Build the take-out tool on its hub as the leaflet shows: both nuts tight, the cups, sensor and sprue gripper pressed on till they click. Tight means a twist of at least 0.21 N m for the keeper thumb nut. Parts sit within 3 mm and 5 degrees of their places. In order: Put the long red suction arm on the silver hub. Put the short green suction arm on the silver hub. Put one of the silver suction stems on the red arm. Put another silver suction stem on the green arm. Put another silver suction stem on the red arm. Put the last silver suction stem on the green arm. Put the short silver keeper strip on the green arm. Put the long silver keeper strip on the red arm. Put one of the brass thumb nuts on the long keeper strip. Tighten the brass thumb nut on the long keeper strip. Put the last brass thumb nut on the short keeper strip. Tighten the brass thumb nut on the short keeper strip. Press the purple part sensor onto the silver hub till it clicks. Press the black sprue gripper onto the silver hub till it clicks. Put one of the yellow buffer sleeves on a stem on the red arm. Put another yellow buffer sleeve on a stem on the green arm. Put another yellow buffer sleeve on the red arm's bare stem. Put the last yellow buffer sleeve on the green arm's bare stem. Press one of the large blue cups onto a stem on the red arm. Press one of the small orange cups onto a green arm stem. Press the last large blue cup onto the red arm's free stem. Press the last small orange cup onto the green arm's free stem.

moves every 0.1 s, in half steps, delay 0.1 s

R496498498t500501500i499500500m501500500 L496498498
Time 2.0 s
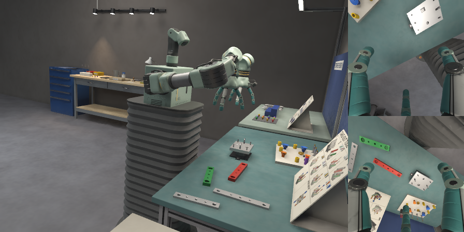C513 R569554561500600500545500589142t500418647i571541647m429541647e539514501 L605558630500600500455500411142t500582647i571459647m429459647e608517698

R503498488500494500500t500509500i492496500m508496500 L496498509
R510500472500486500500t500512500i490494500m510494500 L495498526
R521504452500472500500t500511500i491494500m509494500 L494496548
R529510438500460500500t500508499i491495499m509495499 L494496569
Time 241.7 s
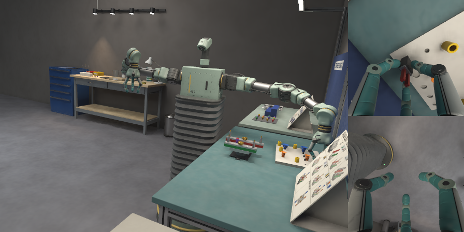C513 R434561687500600500406500535063t500461647i534520647m466520647e415529749 L698615557504600496408505540029t500521646i521489647m480489647e670539623

L498482504t500480490i472515483m527515483
L498462504i473513483m527513483
L491436505t500484491
L478418510
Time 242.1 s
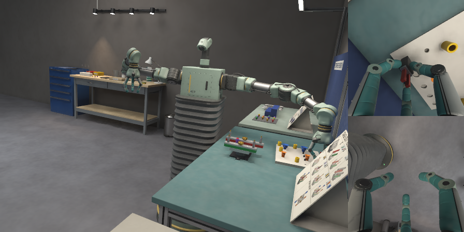C513 R434561687500600500406500535063t500461647i534520647m466520647e415529749 L698613557504600496408505540023t500517644i519491645m481491645e671538624

L452410520500502500500
L424412530
L396426538
L381442542500502500500
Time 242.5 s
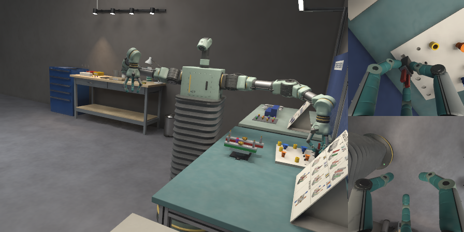C513 R434561687500600500406500535063t500461647i534520647m466520647e415529749 L692601559503600496409505540023t500517644i519491645m481491645e676532630

L371460546
L366470546500502500500
L362480547e508496517
L361486548499502502500e502494505
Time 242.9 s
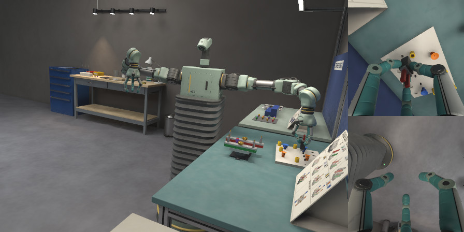C513 R434561687500600500406500535063t500461647i534520647m466520647e415529749 L673594565504600496409505541023t500517644i519491645m481491645e681531638

L361492548499504502500e495486496
L363494549e489486484
L363496549i473512483m527511484
L362496551
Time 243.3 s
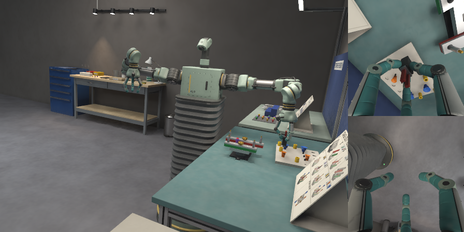C513 R434561687500600500406500535063t500461647i534520647m466520647e415529749 L652593572504600495410505542023t500517644i519491645m481491645e681530638

L362498551502502501500
L363498549
L368498547
L379502543499502502500
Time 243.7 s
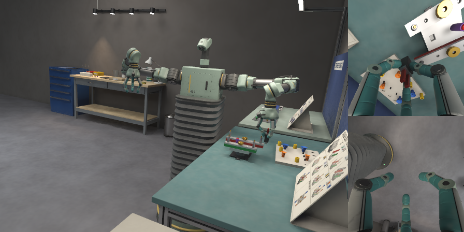C513 R434561687500600500406500535063t500461647i534520647m466520647e415529749 L630593579504600495410506543023t500517644i519491645m481491645e677527632

L401512537499502502500
L426522529
L454528519501502503500t500485492i472511483m528511483
L477528512
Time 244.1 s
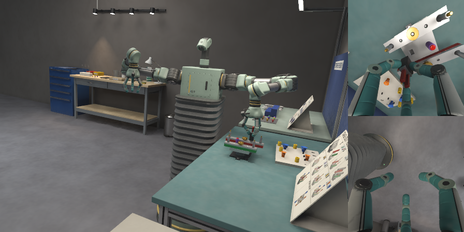C513 R433561687500600500406500535063t500461647i534520647m466520647e415529749 L615594585504600495410506544023t500516644i519491645m481491645e671525625

L491520505
L499512502
hold
hold
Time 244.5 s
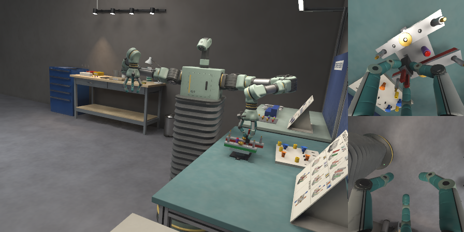C513 R433561687500600500406500535063t500461647i534520647m466520647e415529749 L611598586503600495411505544023t500516644i519491645m481491645e669526623

hold
L501498503
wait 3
Lt500486493i471510483m528510483
L504498502
hold
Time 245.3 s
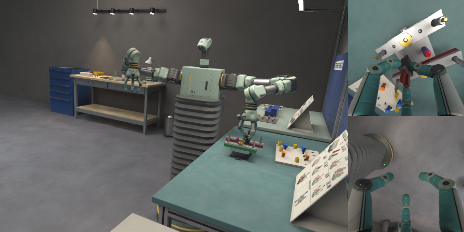C513 R433561687500600500406500535063t500461647i534520647m466520647e415529749 L611599586503600495411505544023t500516644i519491645m481491645e669527623

hold
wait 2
L502500501
L502504501
L504508502498502499500
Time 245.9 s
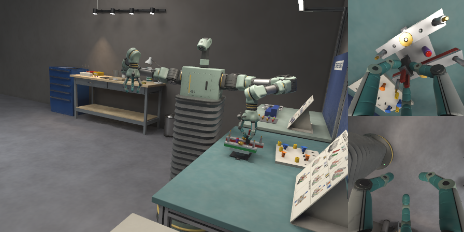C513 R433561687500600500406500535063t500461647i534520647m466520647e415529749 L611599586503600495411504544023t500516644i519491645m481491645e669527623

L504510502
L501512503
L501512503
L501512503500502500500
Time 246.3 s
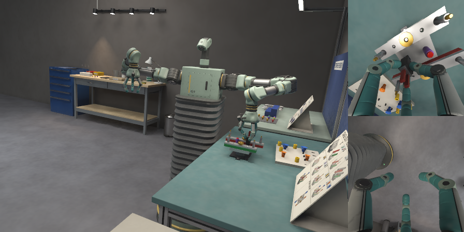C513 R433561687500600500406500535063t500461647i534520647m466520647e415529749 L611601586503600495411505545023t500516644i519491645m481491645e669527623

L501512503t500487493i471510482m529510482
L501512503
L501512503
L502514501
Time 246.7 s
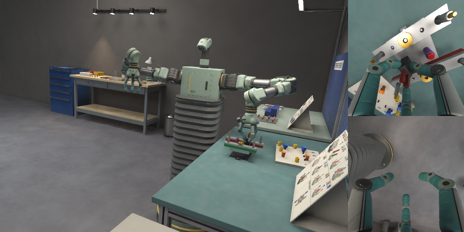C513 R433561687500600500406500535063t500461647i534520647m466520647e415529749 L611603586503600495411505546023t500516644i519491645m481491645e669528623

L502512501
L502510501
hold
hold
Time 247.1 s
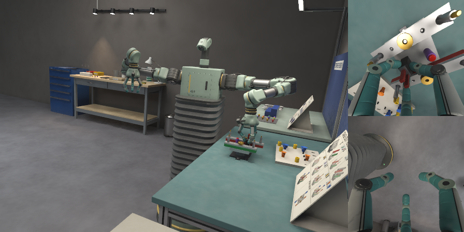C513 R433561687500600500406500535063t500461647i534520647m466520647e415529749 L611605586503600495411505546023t500516644i519491645m481491645e669529622

hold
L504500502
L504496502
L504494502t500488494
Le498490499
hold
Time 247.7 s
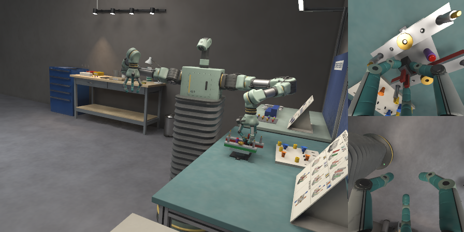C513 R433561687500600500406500535063t500461647i534520647m466520647e415529749 L611605586503600495411505546023t500516644i519491645m481491645e669529622

Li470510481m530510482
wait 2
Lt500491496i478509488m522509488
L504498502t500497499i492503497m508503497
L504496502t500501500i500499500m499500500
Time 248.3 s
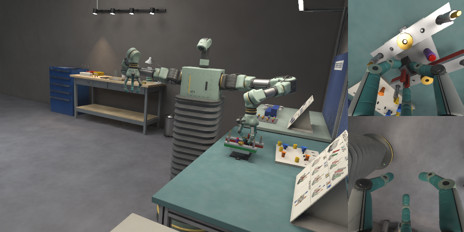C513 R433561687500600500406500535063t500461647i534520647m466520647e415530749 L611605586503600495411505546024t500517644i520491645m481491645e669528622

L501494503t500502500i501499500m498499500
L501478503t500503500i502498500m498498500
L501460503t500503500i502498500m497497500
L502432501i502498500
L507416503500498500500t500502500m499499500
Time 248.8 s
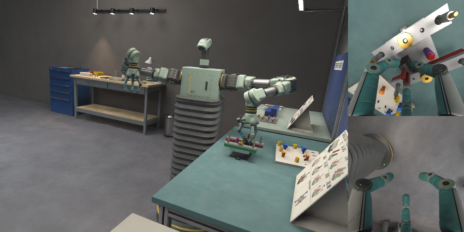C513 R433561687500600500406500535063t500461647i534520647m466520647e415530749 L611603586503600495411505546031t500521645i522490646m478489645e669527623

L524412510500484500500t500504501i501498500m499499501
L548422521500470500500t500505501i501498500m499498501
L572444529499456502500t500505501i501498500m498498501
L590464535499450502500t500504501
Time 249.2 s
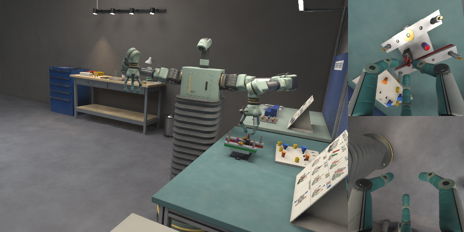C513 R433561687500600500406500535063t500461647i534520647m466520647e415530749 L614590587503600495409505540037t500525645i524488646m476488646e672524626

L597482538501448503500i501499500m499499500
L601492540501448503500
L601498540501450503500
L602502540501450503500
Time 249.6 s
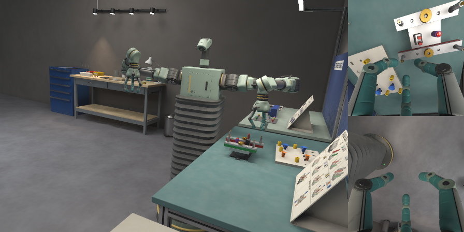C513 R434561687500600500406500535063t500461647i534520647m466520647e415530749 L628586592503600496401504515041t500529646i525486646m475486646e681529638

L602506540501448503500
L602510540502448501500
L601516540502448501500
L598522541502448501500
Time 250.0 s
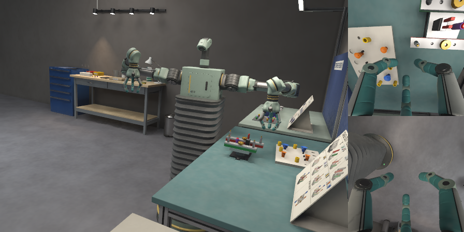C513 R434561687500600500406500535063t500461647i534520647m466520647e415530749 L643587598502600497401502488041t500529646i525486646m475486646e689538652

L596530540501448503500
L592538538501448503500e515550576
L585552535501448503500e510546568
L574564530504450502500e506544557
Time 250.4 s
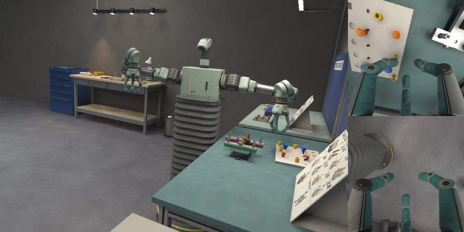C513 R434561687500600500406500535063t500461647i534520647m466520647e415529749 L658591604501600498408500461041t500529646i525486646m475486646e692546664

L554574521502456501500e501536542
L535574515502464501500e501524529
L518562508500476500500e500510515
L508548506e500504509
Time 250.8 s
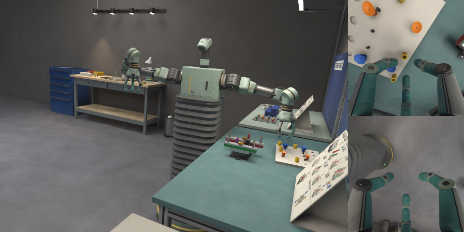C513 R434561687500600500406500535063t500461647i534520647m466520647e415529749 L668602607500600500420500440041t500529646i525486646m475486646e693552672

Le500502504
L501512503
hold
hold
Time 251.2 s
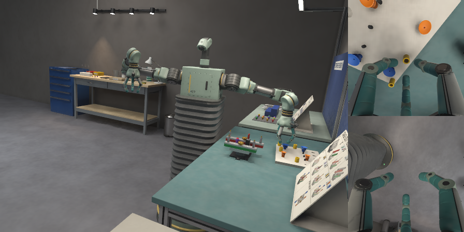C513 R434561687500600500406500535063t500461647i534520647m466520647e415529749 L669608608500600500424500435041t500529646i525486646m475486646e693552674

hold
L499512502t500498500i498500500m501500500e501494498
L499524502t500497499i496502499m504502499e502488496
L499540502t500499500i498500500m501501500
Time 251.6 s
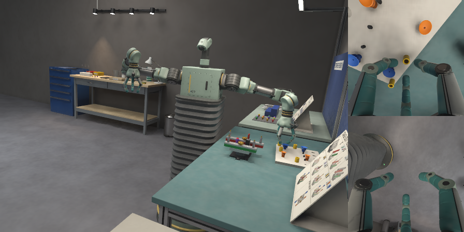C513 R434561687500600500406500535063t500461647i534520647m466520647e415529749 L669609608501600500424500435040t500528646i524486646m476486646e693552674

L499544502t500497499i496502499m504502499
L501542503t500502501i501499501m499499501e501490494
L501534503t500498499i497502499m504502499
Lt500501501i502499501m498499501
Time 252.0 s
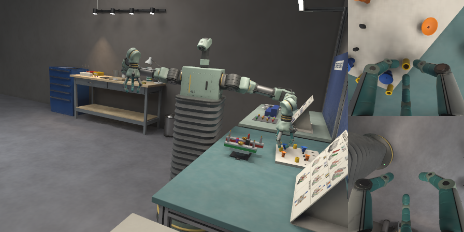C513 R434561687500600500406500535063t500461647i534520647m466520647e415529749 L669616608501600500424500435036t500527646i522487646m478487646e693551673

hold
Lm498499501
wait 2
L499500502t500491500i493504500m507504500
Lt500497499i497502499m503502499
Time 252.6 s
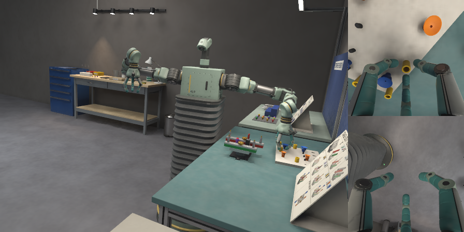C513 R434561687500600500406500535063t500461647i534520647m466520647e415529749 L669618608500600500424500435038t500527647i523486647m477487647e693550673

L499500502t500490496i487508494m513508494
L499500502t500495500i496503500m505503500
L501502503t500498501i499501501m502501501
L501498503t500502501m498499501
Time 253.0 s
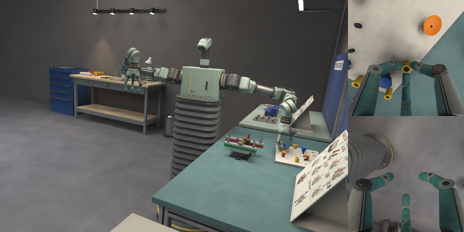C513 R434561687500600500406500535063t500461647i534520647m466520647e415529749 L669618608500600500424500435018t500518645i514492644m486492644e693550673

L501482503t500491496i487507494m513507494
L499460502t500481491i477513486m523513486
L494430499t500479489i475514483m525514483
L486408496t500481490i478513485m522513485
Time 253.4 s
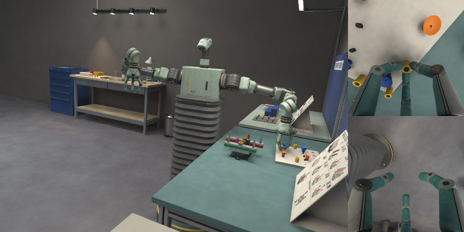C513 R434561687500600500406500535063t500461647i534520647m466520647e415529749 L669618608500600500424500435015t500517645i513492645m488493645e693550673

L472388490t500483491i480512487m519512487e499474473
L453378482t500484492i482512488m518512488e496468455
L430382471t500485492i483511489m517511489e490464432
L408394462m516511489e483454410
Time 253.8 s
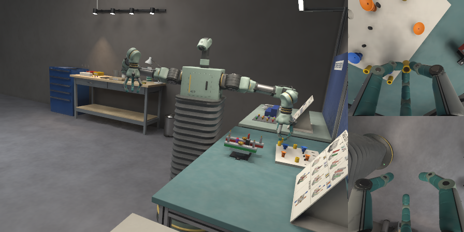C513 R434561687500600500406500535063t500461647i534520647m466520647e415529749 L665602606500600499424500435014t500516645i512492645m489493644e694546671

L389416454t500486493i484510490m515511490e473448392
L377436446
L373456447
L376474448
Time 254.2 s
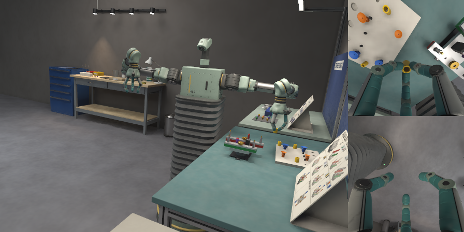C513 R434561687500600500406500535063t500461647i534520647m466520647e415529749 L650588599501600500424500435014t500516645i513493645m489493644e690539656

L396498459
L420518469i485510491m514510491
L452528481
L475532491
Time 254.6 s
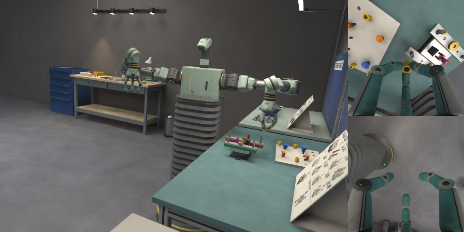C513 R433561687500600500406500535063t500461647i534520647m466520647e415529749 L633586592501600500424501435014t500516645i513493645m488493644e683532641

hold
L499512502i486510491
L501502503499500502500
L501500503
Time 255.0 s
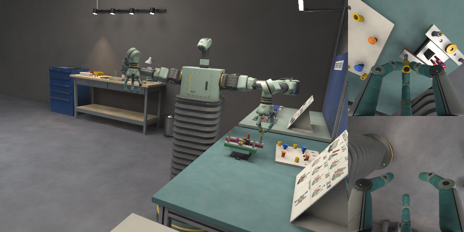C513 R434561687500600500406500535063t500461647i534520647m466520647e415529749 L630590591501600500424501435014t500516645i513493645m488493644e681532638

Lm513510491
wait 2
L501502503
L502506505497500501500
L502508505
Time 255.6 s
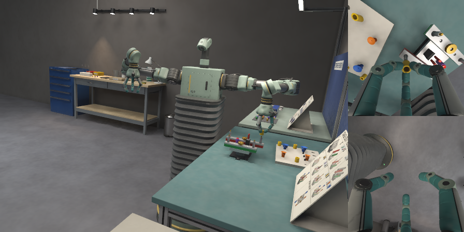C513 R433561687500600500406500535063t500461647i534520647m466520647e415529749 L630590591500600500424500435014t500516645i513493645m488493644e682532638

L502510505495500502500
L502512505495500502500
L500512504495500502500
L501514503
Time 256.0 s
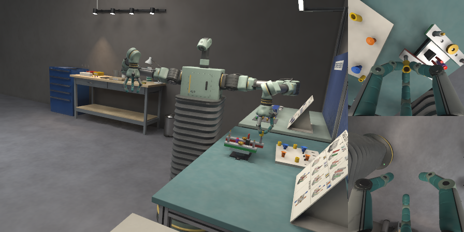C513 R433561687500600500406500535063t500461647i534520647m466520647e415529749 L630592591499600498424498435014t500516645i513493645m488493644e683533640

L501514503497500501500
L501514503
L501512503
L501512503
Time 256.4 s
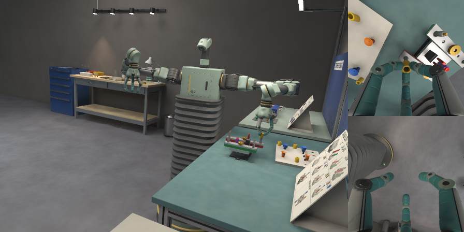C513 R433561687500600500406500535063t500461647i534520647m466520647e415529749 L630595591499600496424497435014t500516645i513493645m488493644e683533640

L501512503i487511492m513511492
L499514502
L499514502
L499514502
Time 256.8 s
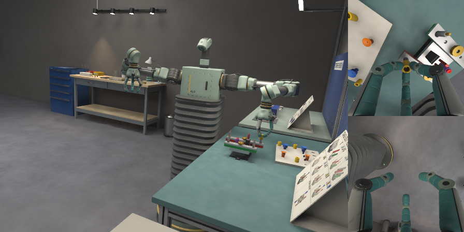C513 R433561687500600500406500535063t500461647i534520647m466520647e415529749 L630597591499600496424497435014t500517646i513493645m488493645e683534641

L502512501
L502512501t500487493i487510492m512511492
L501512503
L501514503
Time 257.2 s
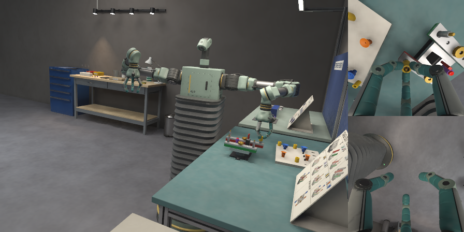C513 R433561687500600500406500535063t500461647i534520647m466520647e415529749 L630599591499600496424497435014t500517646i513493645m488493645e683534640

L501514503
L501514503
L499512502
L499508502
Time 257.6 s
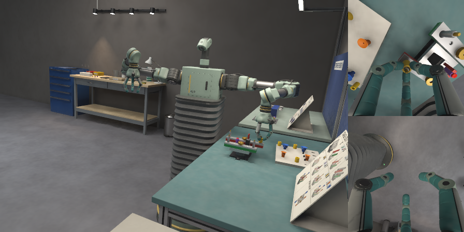C513 R433561687500600500406500535063t500461647i534520647m466520647e415529749 L630602591499600496424497435014t500517646i513493645m488494645e683534640

hold
hold
hold
Lt500492496i494505496m506505496
